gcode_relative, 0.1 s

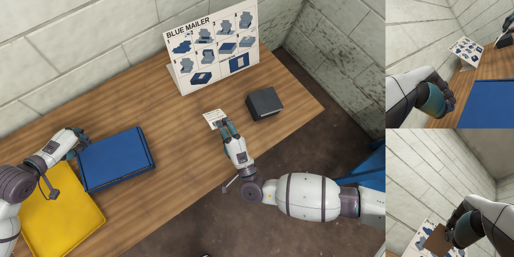R 630 -376 181, 95 -6 -31, 31 -1 95, 0, tips 22 51 152, 29 66 154, 6 65 155. L 770 99 184, 21 -22 -95, -65 70 -31, 0, tips 21 -54 152, 31 -65 154, 6 -61 153. Base. Camera 406 -161 978, 30 -13 -94, -41 -91 0

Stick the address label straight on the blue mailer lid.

T1 G91 G1 X1.5 Y17.2 Z0.4 A0.1 B0.2 C0.1 S0.0
T2 G91 G1 X0.0 Y0.0 Z0.0 A0.0 B0.0 C0.0 S0.4
